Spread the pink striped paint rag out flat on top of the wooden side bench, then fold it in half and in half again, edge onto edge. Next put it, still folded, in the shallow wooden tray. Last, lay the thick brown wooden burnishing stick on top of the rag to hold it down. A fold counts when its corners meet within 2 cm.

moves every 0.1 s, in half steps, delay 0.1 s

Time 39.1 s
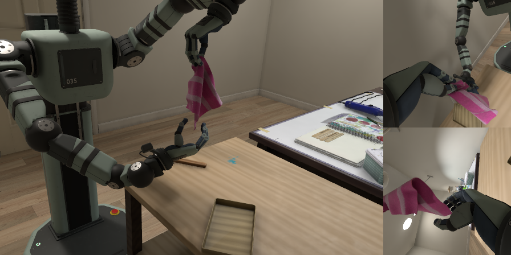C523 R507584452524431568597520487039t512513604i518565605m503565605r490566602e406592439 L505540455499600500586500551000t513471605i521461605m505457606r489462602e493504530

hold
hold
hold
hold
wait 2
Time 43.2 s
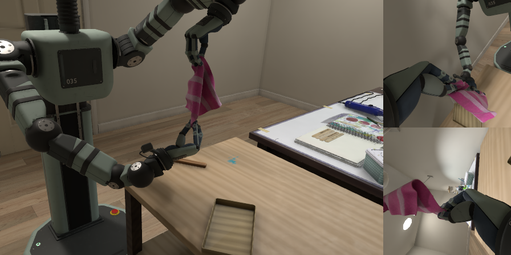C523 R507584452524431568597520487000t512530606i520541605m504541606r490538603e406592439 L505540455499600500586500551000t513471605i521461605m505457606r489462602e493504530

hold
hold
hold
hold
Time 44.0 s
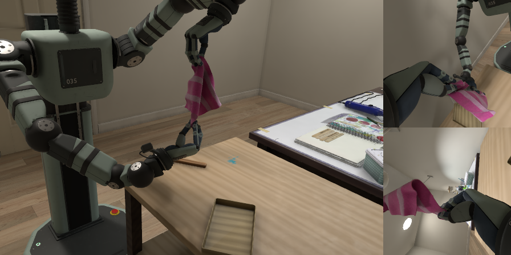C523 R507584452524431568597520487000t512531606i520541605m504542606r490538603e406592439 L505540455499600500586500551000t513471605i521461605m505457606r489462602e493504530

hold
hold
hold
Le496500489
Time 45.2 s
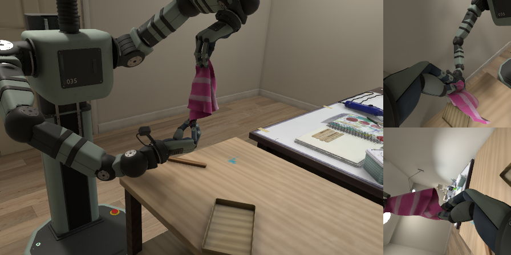C523 R506582451531453583594526479000t512531605i520541605m504542606r490538603e401577426 L509542464479598503575514565000t513471605i521461605m505457606r489462602e500507540

R490486494464502514500 L520518539508476526500
R491484496464502514500 L519522537508476526500
R491482496464502514500 L521526536507476528500
R491482496464502514500 L522528534506476527500
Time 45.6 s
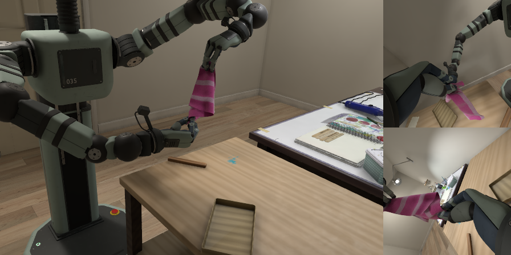C523 R505580450536476590591528471000t512531605i520541605m504542606r490538603e398560420 L513546471462593503561522576000t513471605i521461605m505457606r489462602e505514548

R491482496464502514500 L522532529508476526500
R491484496464502514500 L521534525509476527500
R492484498464502514500 L519536521506476527500
R492484498464502514500 L519538517506476527500
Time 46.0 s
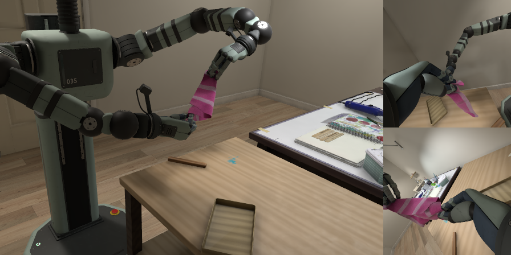C523 R503578449539508592587529461000t512531605i520541605m504542606r490538603e396543419 L518553478442582499538529588000t513471605i521461605m505457606r489462602e510523555

R493484500464502514500 L517540513506476527500
R493484500464502514500 L515542510506476527500
R493484500464502514500 L513542506506476527500
R493484500464502514500 L511544503506476527500
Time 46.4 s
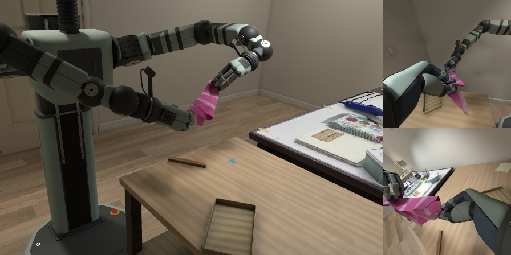C523 R502576448538532587584526453000t512531605i520541605m504542606r490538603e395528423 L522560481430571492519530593000t513471605i521461605m505457606r489462602e514534562

R492484498464504514500 L509546499506474527500
R493486500464504514500 L506548494506474527500
R492484498464502514500 L504548491506476527500
R493484500465502516500 L500546488506476527500
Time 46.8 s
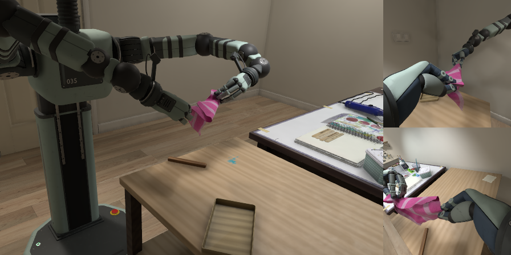C523 R501574448535560572580520444000t512531605i520541605m504542606r490538603e397514431 L524571480418554480494526596000t513471605i521461604m505457607r489462602e515546568

R493486500465502516500 L498544485506474527500
R492488502464502514500 L494542482506476527500
R492488502464502514500 L492542482506476527500
R494488501464502514500 L488542479506476527500
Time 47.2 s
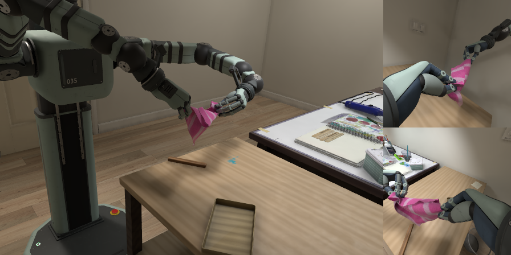C523 R500572447530577556578515439000t512531605i520541605m504542606r490538603e399504443 L525579477414541469475519595000t512471605i521461604m505457607r489462602e514556572

R496488500464502514500 L487542478506474527500e493540511
R494488501466502513500 L487540478506476527500e492538507
R494488501468502512500 L487538478505478525500
R494492501477502509500 L488526484504484519500
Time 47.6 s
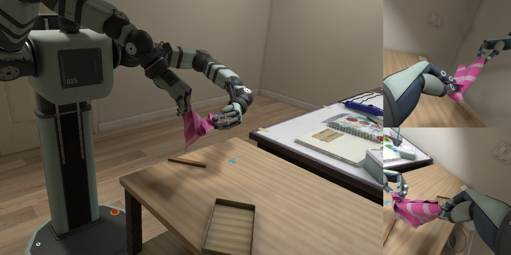C523 R499570446521593530575504434000t512531605i520541605m504542606r490538603e403498456 L523589471414523454454506589000t512471605i521461604m505457607r489462602e512564575

R496496500489502504500 L492512491
L496502498501496502500
hold
hold
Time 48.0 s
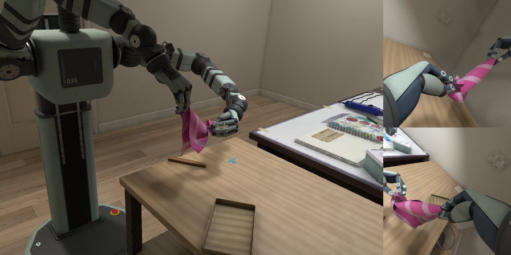C523 R499569446517597519574500433000t512531605i520541605m504542606r490538603e405497462 L522593469416517448447500585000t512471605i521461604m505457607r489462602e512566575

hold
hold
hold
R497500499 L497498499
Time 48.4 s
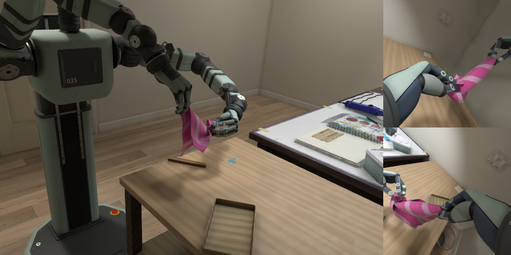C523 R499569446517597519574500433000t512531605i520541605m504542606r490538603e405497462 L522593469417517447447500585000t512471605i521461604m505457607r489462602e511566575

L499498498
R498500501
hold
hold
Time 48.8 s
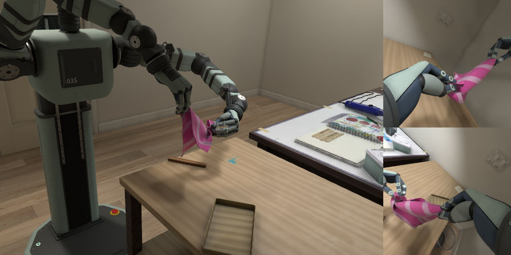C523 R499569446517597519574500433000t512531605i520541605m504542606r490538603e405497462 L522593469417517447447500585000t512471605i521461604m505457607r489462602e512566575

hold
hold
Lt502482494i496505498m498504497r499495501
Lt501499498i497490501m499490499r499485501
